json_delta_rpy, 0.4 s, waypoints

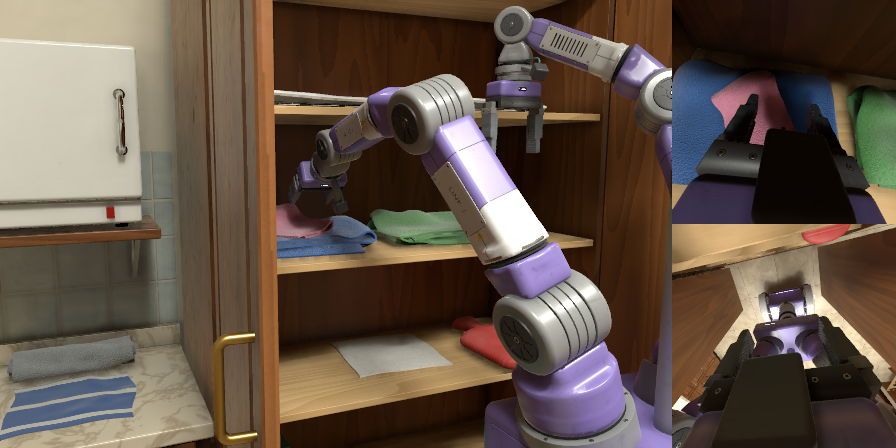R 362 -27 1303, 0 0 -100, 0 -100 0, 94. L 656 284 1195, 86 -5 -50, -5 -100 0, 70. Camera -538 715 1299, 92 -38 -13, -38 -92 0

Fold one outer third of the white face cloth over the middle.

{"right": {"position": {"x": 2.6, "y": -0.6, "z": -3.4}, "rotation": {"roll": -0.1, "pitch": -1.0, "yaw": 1.5}}, "left": {"position": {"x": -9.9, "y": -0.6, "z": 0.7}, "rotation": {"roll": 1.0, "pitch": 0.0, "yaw": -1.1}}}
